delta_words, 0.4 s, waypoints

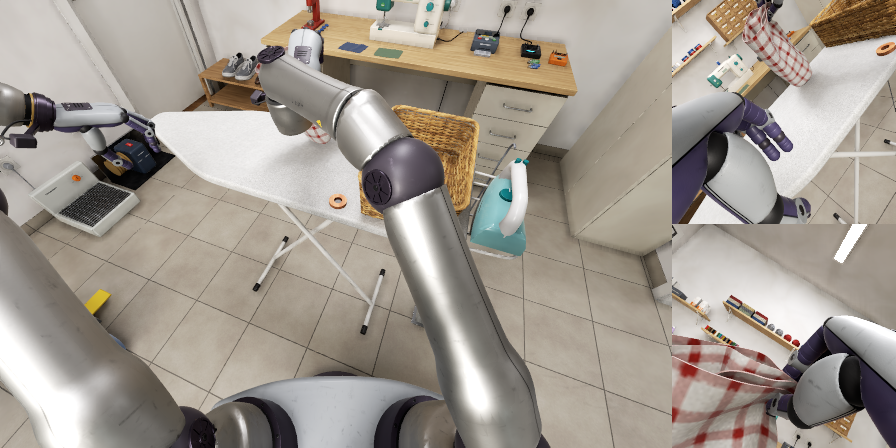R -66 288 720, 11 52 85, 7 -85 52, 0, tips 18 41 138, 23 59 139, 5 57 140, -12 53 134. L -446 400 507, 15 98 14, -71 21 -67, 52, tips 17 -17 137, 26 -86 138, 5 -86 138, -15 -86 134. Camera 1436, 0 79 61, 100 0 0

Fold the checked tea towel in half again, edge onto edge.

R left 3 down 34 near 35 tipnear 3 cw 5 close 1t505545475i498473487m500482490r500500500 L right 0 open 1t500501500i500500500r500500500
